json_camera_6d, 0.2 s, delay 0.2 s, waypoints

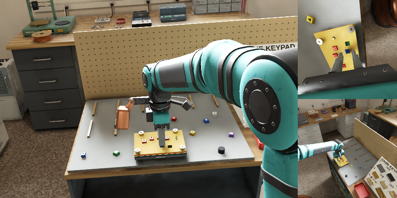R 41 130 1014, 5 87 49, 5 48 -87, 27. Base. Camera 1412, -6 -87 -49
{"arm": {"position": [0.041, 0.130, 1.014], "rotation": [0.998, -0.068, 0.014, 0.045, 0.484, -0.874], "gripper": 0.027}, "base": [0.000, 0.000, 0.000]}

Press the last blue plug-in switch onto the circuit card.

{"arm": {"position": [0.011, 0.123, 1.010], "rotation": [0.997, -0.071, 0.003, 0.037, 0.485, -0.874], "gripper": 0.027}, "base": [0.000, 0.000, 0.000]}
